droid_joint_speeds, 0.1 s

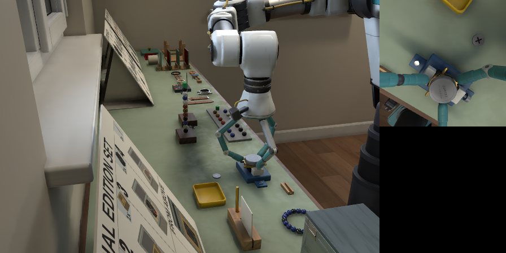R joints 89 5 -93 89 -98 86 -19, 441 153 763, -1 0 -100, 24 -97 0, 46, tips 0 -29 168, 25 15 168, -25 15 167. Torso joints 255. Camera 637 915 1213, -5 -92 -40, -100 7 -2

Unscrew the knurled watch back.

[-0.08, 0.00, 0.09, 0.00, -0.10, 0.09, 2.12, 0.74, 0.000, 0.000, 0.000, 0.000, 0.000, 0.000, 0.000, 0.000, 0.000, 0.000]
